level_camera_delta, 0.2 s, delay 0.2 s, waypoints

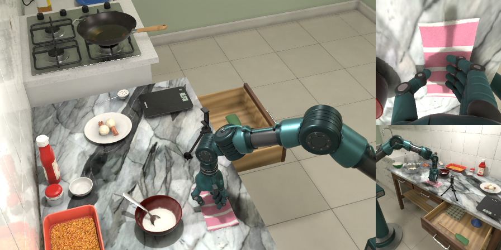R 34 1276 1089, 0 100 0, 96 0 29, 32, tips 0 -26 144, 35 24 147, 12 24 146, -12 24 147, -35 24 146. Camera 2106, -2 65 76, 100 3 0

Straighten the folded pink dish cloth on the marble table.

R538506486500501501501t500500500i500500500m500500500r500500500l500500500
